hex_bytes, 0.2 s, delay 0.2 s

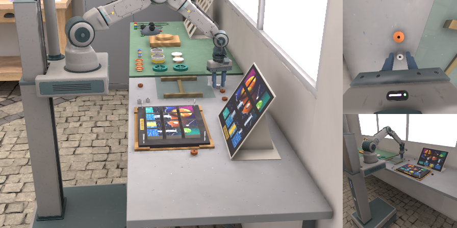R 225 800 2102, 0 100 0, -94 0 -33, 34. Base. Camera 822, 0 41 91, 100 0 0

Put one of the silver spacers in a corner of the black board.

801801807800800800B0B800800800
